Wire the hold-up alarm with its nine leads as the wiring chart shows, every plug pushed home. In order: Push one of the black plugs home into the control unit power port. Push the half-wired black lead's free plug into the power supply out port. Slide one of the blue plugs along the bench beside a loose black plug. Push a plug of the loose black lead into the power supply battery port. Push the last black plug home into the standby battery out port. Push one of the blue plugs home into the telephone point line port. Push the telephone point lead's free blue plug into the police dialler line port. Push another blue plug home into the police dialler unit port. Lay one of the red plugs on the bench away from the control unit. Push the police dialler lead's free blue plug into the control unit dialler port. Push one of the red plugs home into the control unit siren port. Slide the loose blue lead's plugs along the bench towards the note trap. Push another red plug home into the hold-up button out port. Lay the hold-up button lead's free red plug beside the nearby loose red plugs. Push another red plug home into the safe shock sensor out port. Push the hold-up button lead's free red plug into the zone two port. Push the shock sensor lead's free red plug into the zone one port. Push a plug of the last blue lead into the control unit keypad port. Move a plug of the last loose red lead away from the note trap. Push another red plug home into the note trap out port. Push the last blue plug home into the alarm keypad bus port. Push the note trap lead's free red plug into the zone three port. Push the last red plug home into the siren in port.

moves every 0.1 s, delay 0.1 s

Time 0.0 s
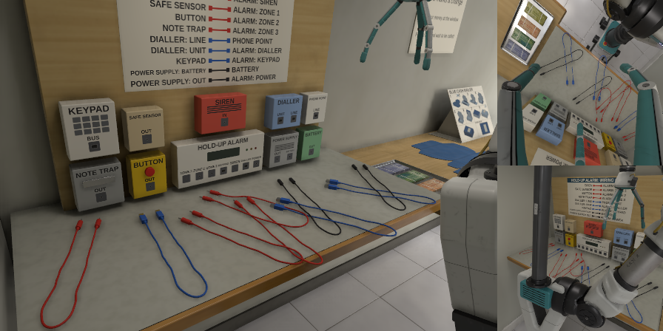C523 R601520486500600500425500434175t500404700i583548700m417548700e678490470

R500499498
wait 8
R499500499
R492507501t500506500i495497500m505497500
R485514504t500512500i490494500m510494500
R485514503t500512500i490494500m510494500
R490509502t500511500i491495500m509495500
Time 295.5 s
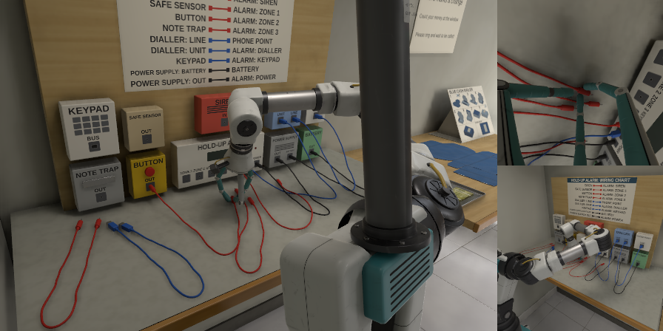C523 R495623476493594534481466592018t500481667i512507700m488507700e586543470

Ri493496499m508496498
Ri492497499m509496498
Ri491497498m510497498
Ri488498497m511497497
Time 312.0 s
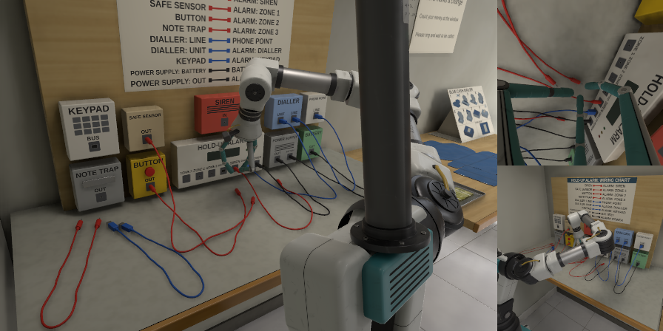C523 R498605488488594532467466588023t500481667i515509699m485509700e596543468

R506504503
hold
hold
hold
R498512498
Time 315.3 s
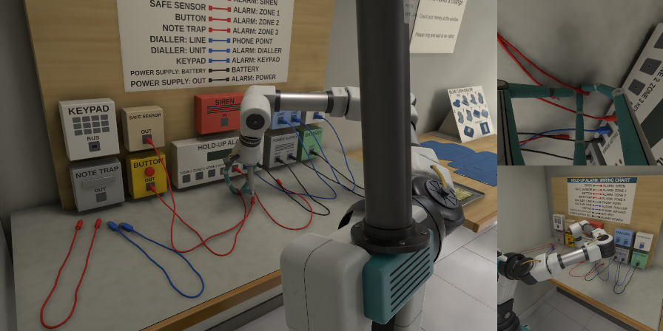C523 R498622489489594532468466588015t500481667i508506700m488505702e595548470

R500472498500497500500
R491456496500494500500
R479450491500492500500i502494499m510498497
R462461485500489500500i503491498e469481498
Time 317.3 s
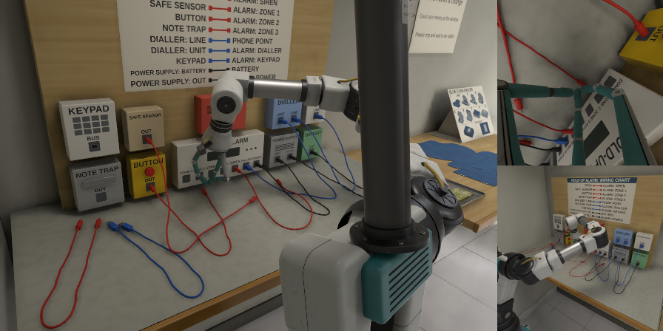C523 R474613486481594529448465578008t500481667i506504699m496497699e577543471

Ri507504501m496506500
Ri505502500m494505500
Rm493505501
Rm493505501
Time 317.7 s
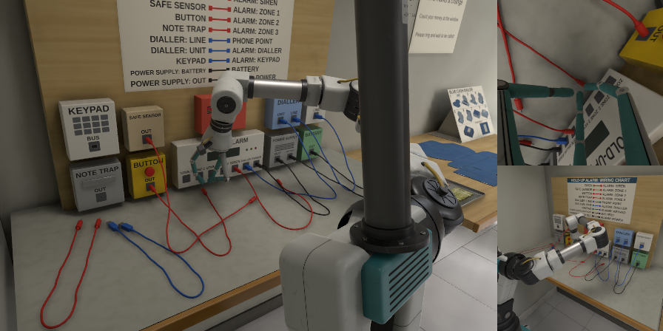C523 R474613486481594529448465578018t500481667i514508699m490505699e577543471

hold
Rm498501500
hold
hold
R501489496500505500500
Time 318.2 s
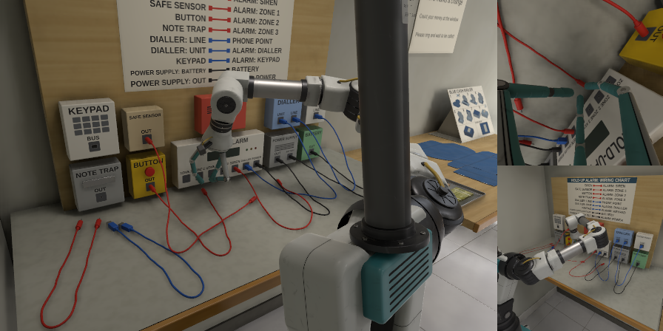C523 R474613486481594529448465578023t500481667i515508699m485509699e577543471

R501481494500510500500
R500478496500514500500
R499482500500515500500
R498490502500511500500
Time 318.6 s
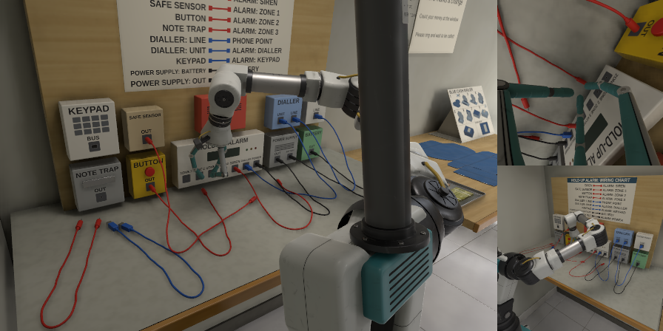C523 R475607485485594531458466584023t500481667i515508699m485509699e575540470

R499495502
hold
hold
hold
R497512500e496504501
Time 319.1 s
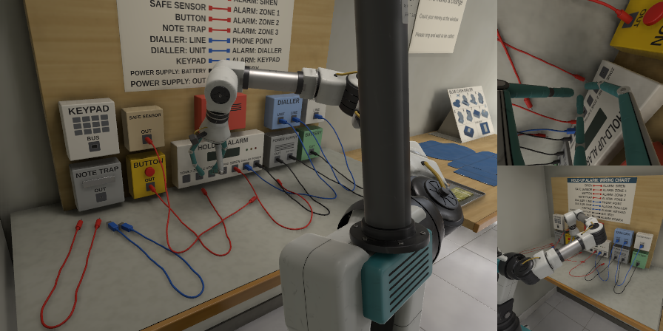C523 R475606486486594532463466586023t500481667i515508699m485509699e574539469

R494525501e493510503
R493536502e491513504
R493539503
R496533502
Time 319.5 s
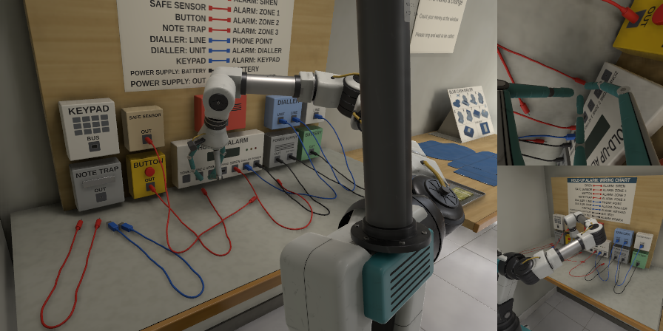C523 R473614487487594532463466586023t500481667i515508699m485509699e572542470

R498525500
hold
R500506499
hold
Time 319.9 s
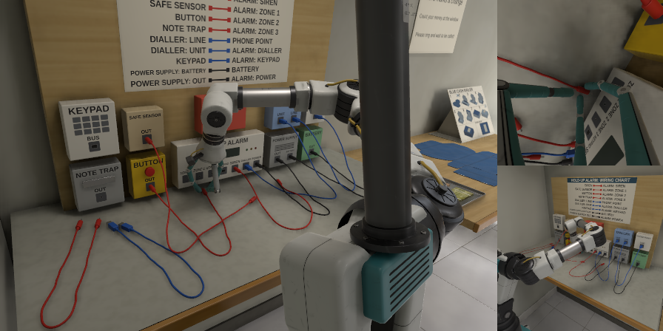C523 R472622488487594532463466586023t500481667i515508699m485509699e571545471

hold
hold
Ri495497501m506497501
hold
Ri494497500m506496500
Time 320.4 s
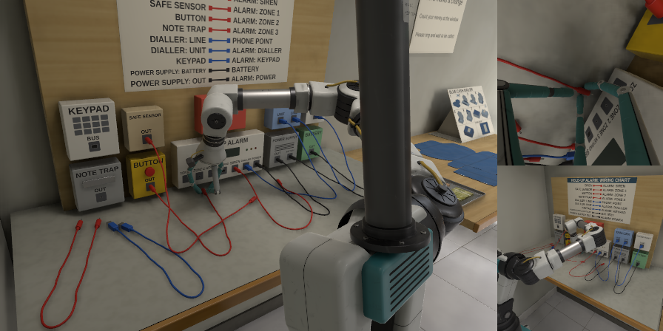C523 R472623488486594532463466586019t500481667i513507700m487507700e571545471

Ri493497499m507495499
Ri491496498m509494497
Ri491496498m510494497
Ri489497497m511494496
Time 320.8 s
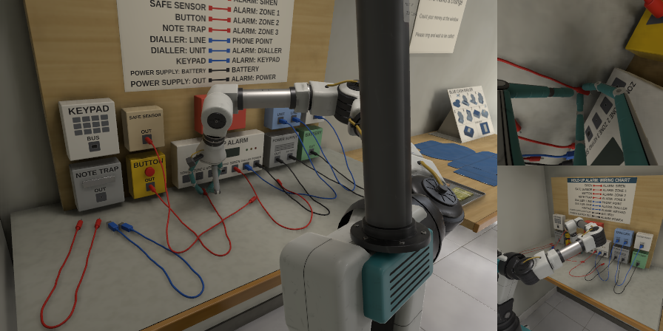C523 R472622488486594532463465586015t500481667i510505700m489505701e571545471

Ri488498496m512495496
Ri487499496m512496496
Ri486500496m513497496
hold
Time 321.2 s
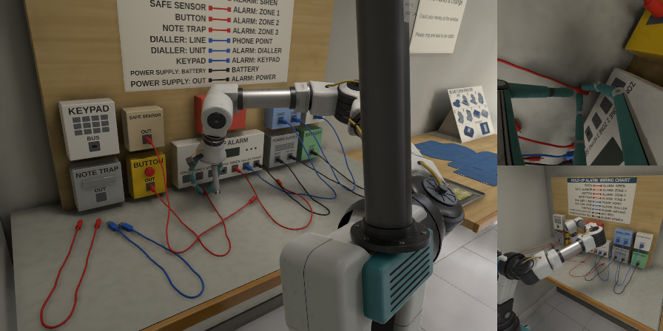C523 R472622488486594532463465586015t500481667i510504700m489505701e571545471

Ri485501496
hold
hold
R504487496500496500500
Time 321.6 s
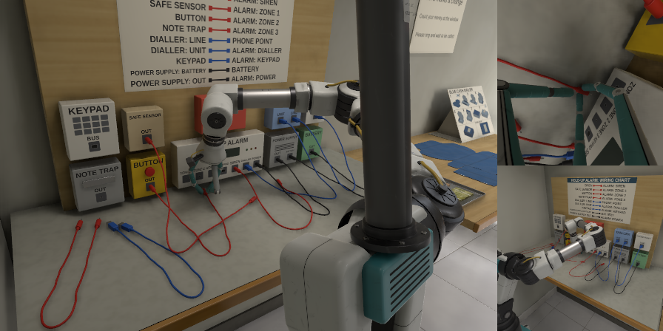C523 R472622488486594532463465586015t500481667i509506701m489505701e571545471

R508475493500491500500
R509468493500486500500
R509471494500485500500
R505482498500489500500
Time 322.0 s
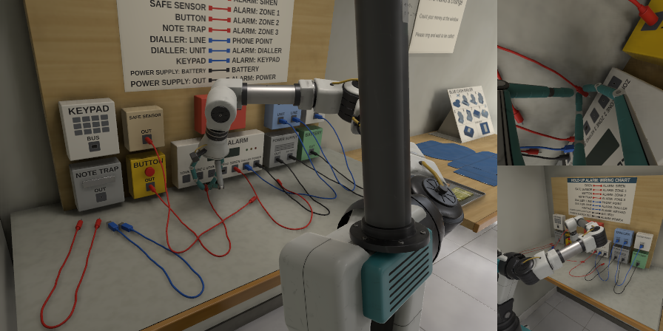C523 R474616486483594530454465582015t500481667i508508701m489503701e576543471

hold
R501496499
R500498498500499499500
hold
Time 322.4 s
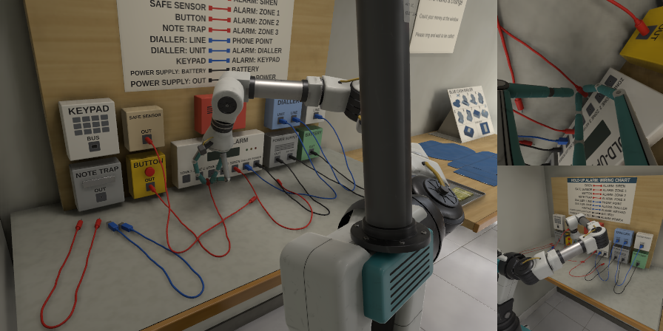C523 R475613486481594529448466578015t500481667i508508701m489503701e578543471

hold
hold
R502499492500503500500
R503502487500507500500
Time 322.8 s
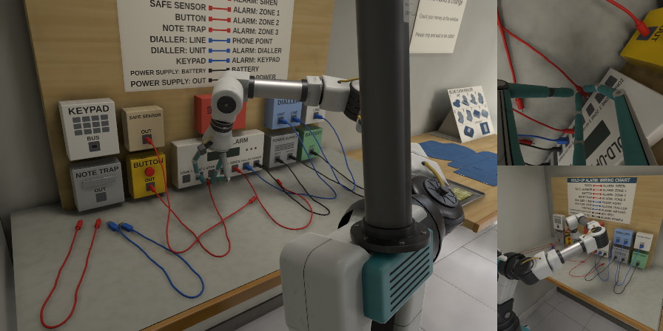C523 R475613486482594529448466578016t500481667i508508701m489503701e578543471

R502512486500511500500
R501522491500513500500
R500527496500512500500e490507502
R499524498500509500500e491504501
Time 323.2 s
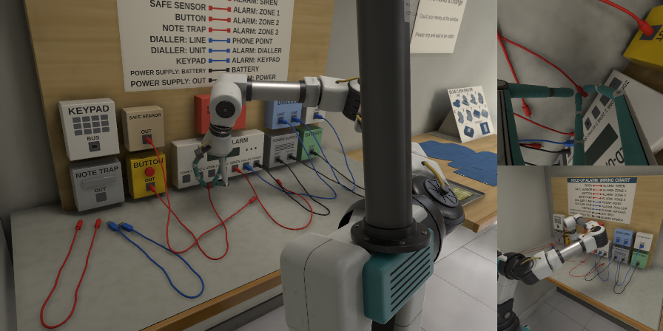C523 R476617483485594530457466584016t500481667i508509701m489503701e575544471

R499514498e495504501
hold
hold
hold
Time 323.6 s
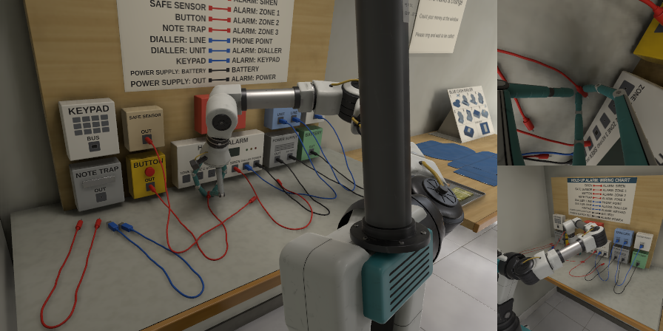C523 R476622483487594531462466586016t500481667i508509701m489503701e573544471

hold
Ri506503500m494503500
Ri505503499m495503499
hold
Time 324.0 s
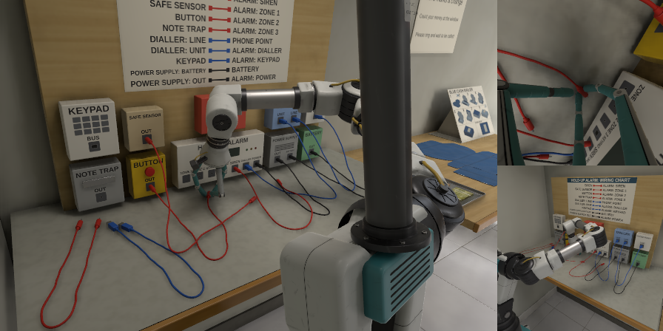C523 R476623483487594531462466586020t500481667i511510700m486505700e573544471

Ri505502500m495504500
Ri504500500m498503500
Ri503499500m499503500
hold
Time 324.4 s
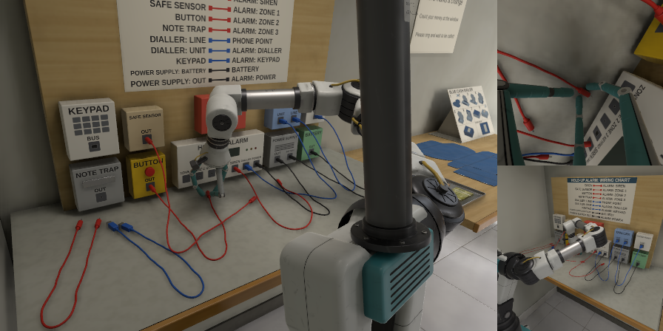C523 R476623483487594531462466586026t500481667i516511700m482509700e573544471

Ri501499500
hold
Rm500501500
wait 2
R499499499501508500500
R498499499501515500500
R498499499500516500500
R498499499500512500500
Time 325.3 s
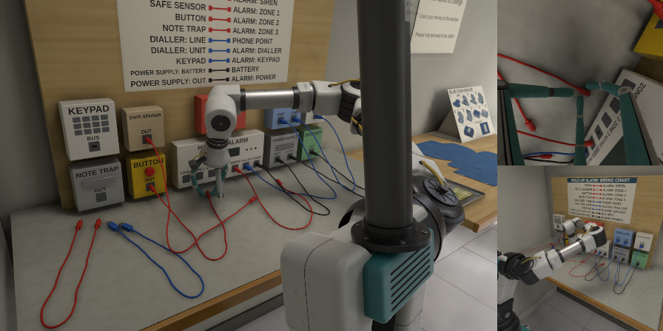C523 R476623483490594533470466589027t500481667i517510700m482510700e570543471

hold
hold
hold
hold
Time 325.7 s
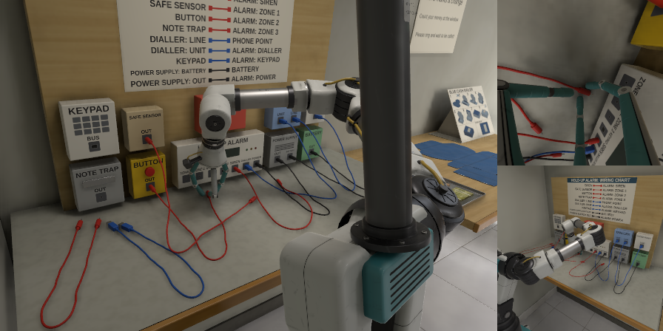C523 R476623483492594533477466591027t500481667i517510700m482510700e569543471

Ri494496500m506497500
hold
Ri494496500m506496500
Ri495497499m506497499
Ri495497499m506497499
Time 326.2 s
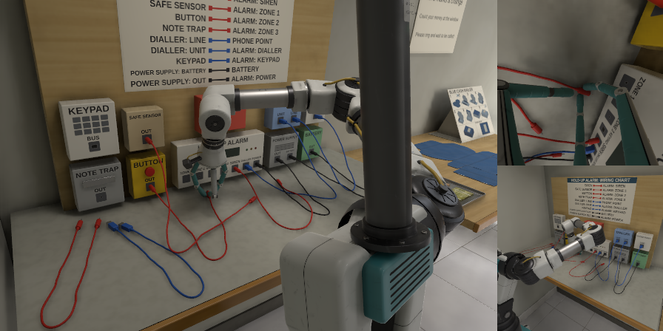C523 R475623483492594533477466591018t500481667i511506700m488507700e569543471

Ri492496498m507496499
Ri491496498m507497499
Ri490497498m509497499
Ri489498497m510497497
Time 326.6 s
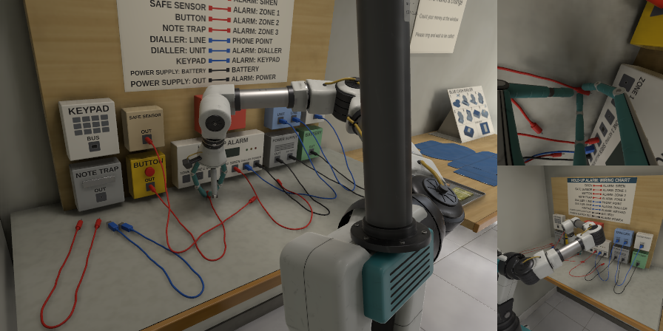C523 R475622483492594533477466591015t500481667i510504700m489505701e569543471

Ri488498496m512497496
Ri487499496m513498496
hold
hold
R500494499500497500500
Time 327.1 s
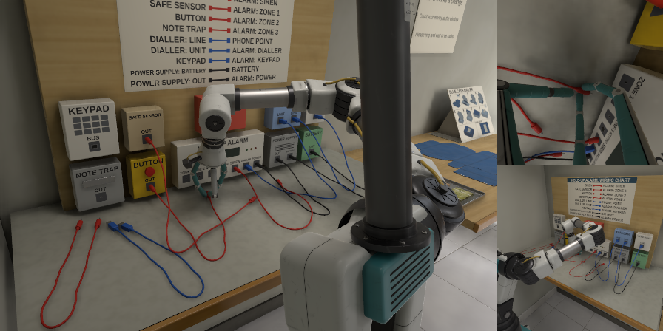C523 R475622483492594533477466591015t500481667i510505701m490505701e569543471

R501488499500494500500
R501481499500488500500
R502476499500484500500
R501476501500480500500
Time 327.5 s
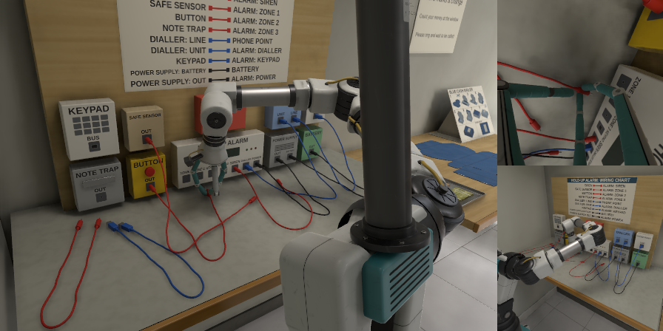C523 R475619483490594532470466589015t500481667i510505701m490505701e572543470

R500478503500479500500
R499485506500482500500
R497491507500487500500
R497496505
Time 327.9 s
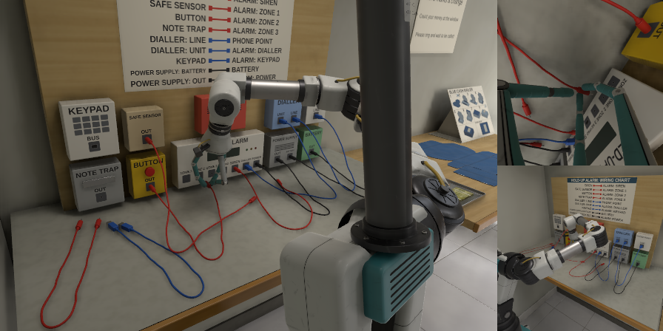C523 R475613484483594529452466581015t500481667i510505701m490505701e577543471

R498498503
R499499500501499500500
hold
R500499499
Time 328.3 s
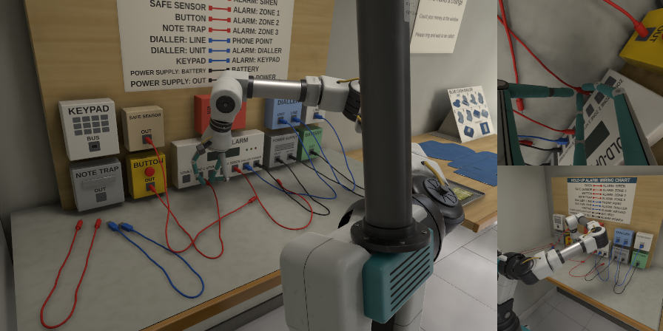C523 R474613486482594529448466578015t500481667i510505701m490505701e577543471

hold
R498498502499500500500e498500500
R494497508498499499500e493501500
R492497511e490501500
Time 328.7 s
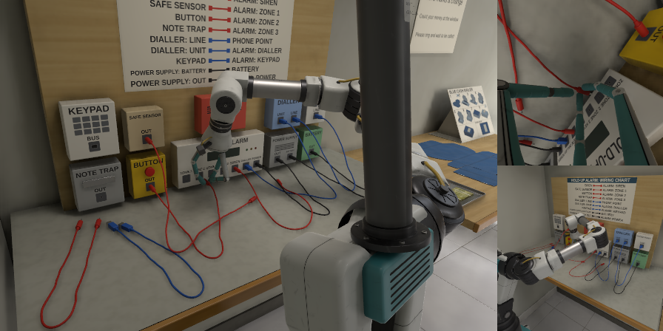C523 R474613486482594529448466578015t500481667i510505701m490505701e576543471

R492498509
R494498506
R496498505500500500500
R496498504
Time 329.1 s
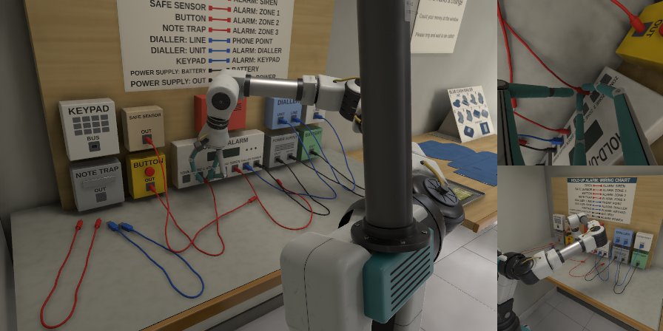C523 R472613489482595527447468579015t500481667i510505701m490505701e574543471

R496498504
R495498505
R495498505
R496498505
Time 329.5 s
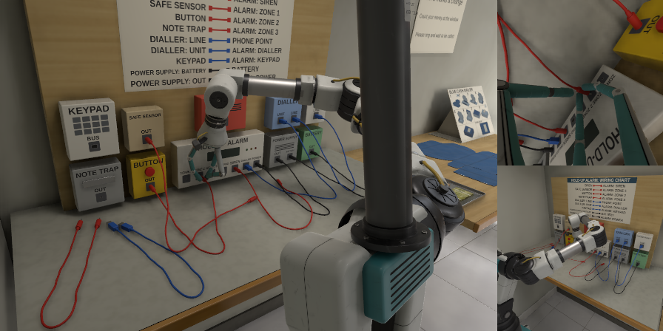C523 R471612491483595527447468579014t500481667i510504700m490504701e573543471

R496499505
R497499504
hold
hold
